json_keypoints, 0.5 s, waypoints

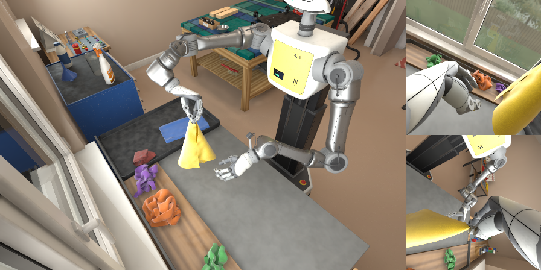R 673 -14 421, 28 50 -82, -87 49 0, 0, tips 18 46 135, 27 51 135, 7 51 136, -11 51 131. L 640 101 192, 42 -74 -53, -87 -49 0, 30, tips 15 -28 134, 25 -74 135, 6 -74 135, -11 -74 131. Base. Camera 1025 611 1061, -37 -59 -72, -81 58 -7
{"right": {"points": [640.1, -74.0, 519.4, 682.2, -18.6, 421.1, 664.7, -8.9, 421.2], "thumb": [17.8, 46.3, 134.5], "index": [27.2, 51.0, 134.7], "middle": [6.6, 51.4, 135.6], "ring": [-11.2, 51.3, 131.5]}, "left": {"points": [590.0, 190.0, 254.8, 618.5, 88.8, 191.6, 662.3, 113.5, 191.8], "thumb": [14.8, -27.6, 133.8], "index": [24.8, -73.9, 135.1], "middle": [6.5, -74.1, 135.2], "ring": [-11.2, -74.2, 131.4]}, "base": [0.0, 0.0, 0.000]}

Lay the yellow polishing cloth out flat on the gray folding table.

{"right": {"points": [640.5, -75.0, 519.6, 682.5, -19.6, 421.2, 665.0, -9.9, 421.3], "thumb": [20.2, 66.9, 125.8], "index": [22.0, 40.6, 129.5], "middle": [5.9, 44.8, 132.0], "ring": [-11.3, 51.8, 131.5]}, "left": {"points": [607.4, 146.3, 247.4, 644.2, 46.0, 187.4, 686.0, 73.8, 187.5], "thumb": [14.3, -27.6, 133.8], "ring": [-11.3, -74.8, 131.4]}, "base": [0.0, -0.2, 0.000]}
